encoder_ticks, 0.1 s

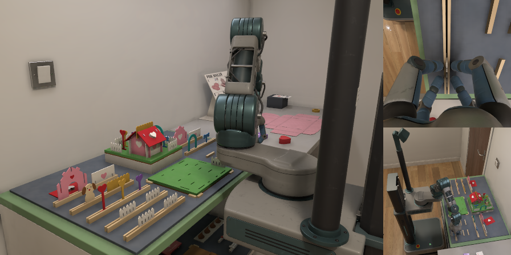R joints 6 67 28 107 0 45 -27, 339 -380 42, 0 1 -100, 70 -71 0, 29, tips 0 -24 157, 24 0 157, 0 24 157, -24 0 157. Torso joints 592. Base. Camera -152 761 470, 54 -80 -27, -83 -56 0
2117,2805,2362,3269,2046,2565,1738,29,0,-24,157,24,0,157,0,24,157,-24,0,157,592,0,0,2048

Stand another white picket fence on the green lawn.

2116,2806,2361,3270,2046,2563,1737,26,0,-22,157,22,0,157,0,21,157,-22,0,157,592,0,0,2048
